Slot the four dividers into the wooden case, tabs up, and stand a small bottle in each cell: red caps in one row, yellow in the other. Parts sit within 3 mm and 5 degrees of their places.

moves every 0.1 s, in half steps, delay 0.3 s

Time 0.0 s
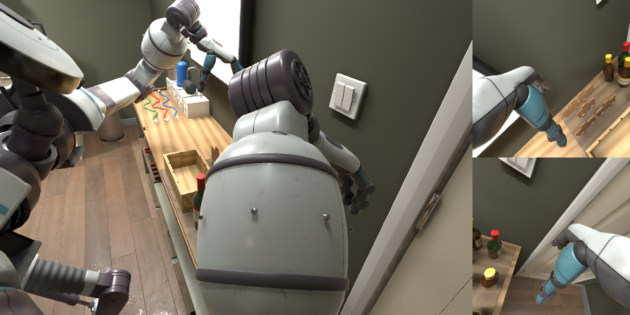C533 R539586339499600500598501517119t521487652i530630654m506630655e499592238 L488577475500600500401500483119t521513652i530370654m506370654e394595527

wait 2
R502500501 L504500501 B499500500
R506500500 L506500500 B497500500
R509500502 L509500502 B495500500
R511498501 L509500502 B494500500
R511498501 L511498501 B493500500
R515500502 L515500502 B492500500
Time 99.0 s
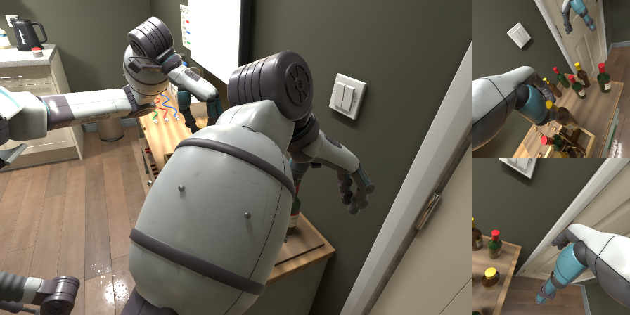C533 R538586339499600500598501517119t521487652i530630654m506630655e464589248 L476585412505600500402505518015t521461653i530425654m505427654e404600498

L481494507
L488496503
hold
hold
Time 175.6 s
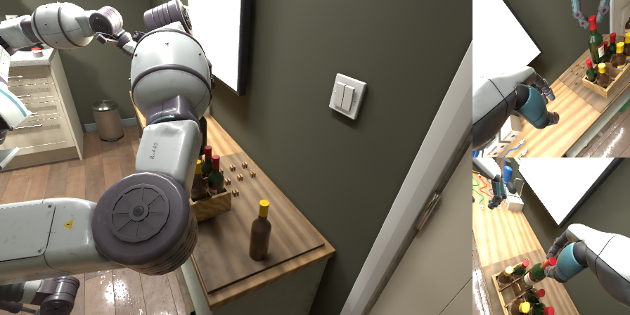C533 R472577439502600504544495590013t521540653i530577655m505570654e474570309 L420586493501600500401501486033t521469653i530416655m506416654e281549502

hold
R502500500
hold
R500498500
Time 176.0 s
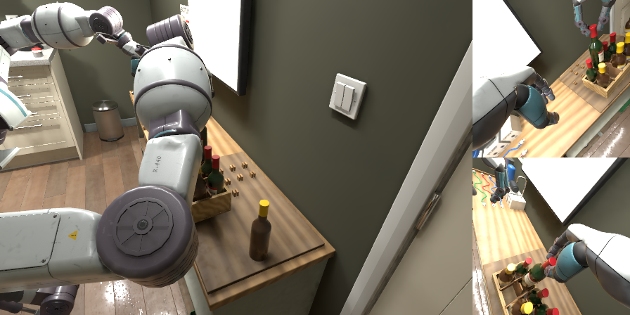C533 R472583439502600505542495590013t521540653i530577655m505570654e474575308 L420586493501600500401501486033t521469653i530416655m506416654e281549502

hold
hold
hold
R501508498
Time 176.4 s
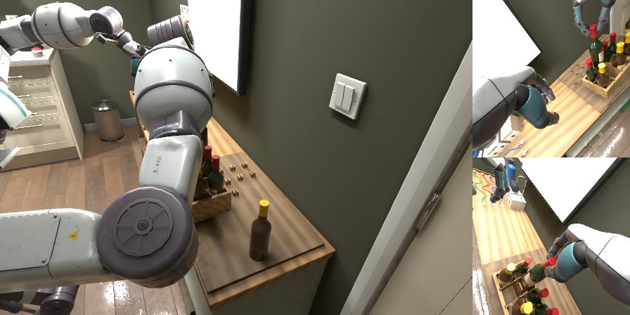C533 R472583439502600505542495590013t521540653i530577655m505570654e474575308 L420586493501600500401501486033t521469653i530416655m506416654e281549502

R503516497499500502500
R503524497t502513496i499490497m501498499
R502526500
R500534500
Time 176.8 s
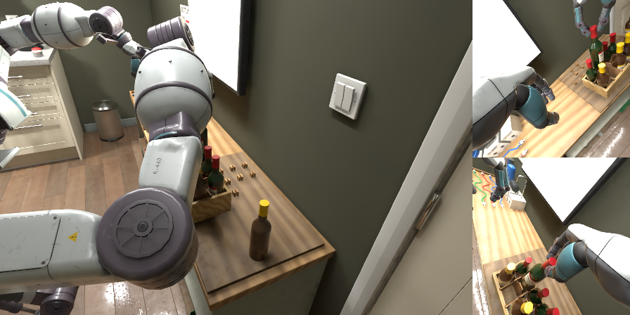C533 R472584439502600505542495590013t521540653i530577655m505570654e474575308 L420586493501600500401501486033t521469653i530416655m506416654e281549502

R498536500
R498540500
R500542500
R500548500e499536496
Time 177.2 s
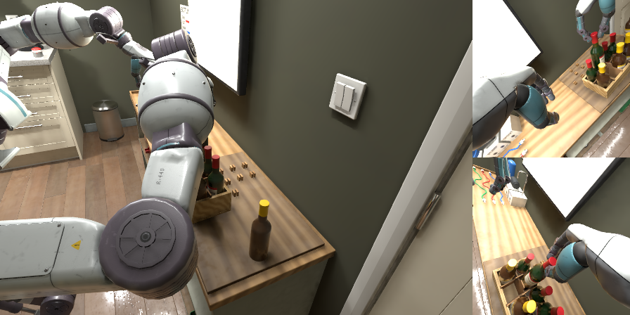C533 R473592438501600504542496590013t521540653i530577655m506570654e474580306 L420586493501600500401501486033t521469653i530416655m506416654e281549502

R500552498
R500550500
R500542500
R500528500
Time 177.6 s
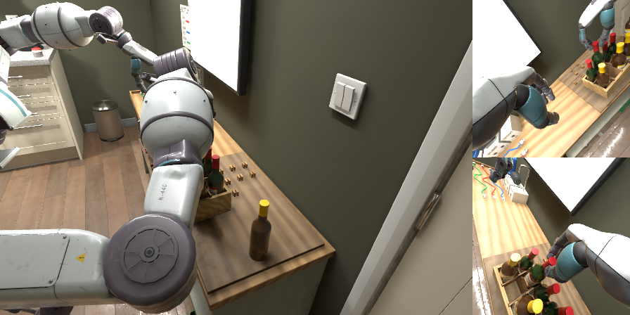C533 R473602438501600504542496591013t521540653i530577655m506570654e474588305 L420586493501600500401501486033t521469653i530416655m506416654e281549502

R500516498
R500506498
hold
R498498500
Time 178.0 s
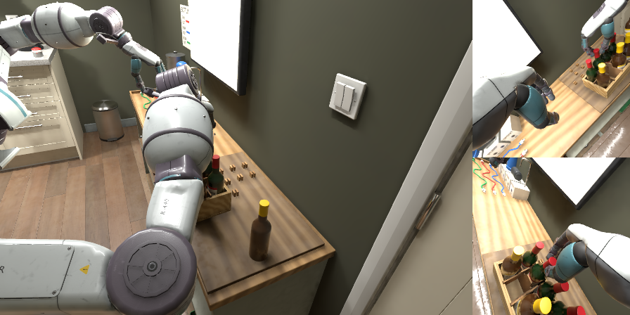C533 R473609438501600504542496591013t521540653i530577655m506570654e474591304 L420586493501600500401501486033t521469653i530416655m506416654e281549502

hold
hold
hold
R500496500
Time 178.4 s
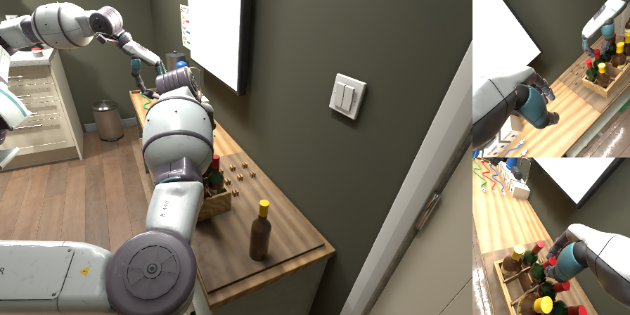C533 R473610438501600504542496590013t521540653i530577655m506570654e474592303 L420586493501600500401501486033t521469653i530416655m506416654e281549502

hold
Rt503513496m500499500
hold
hold
R502500501
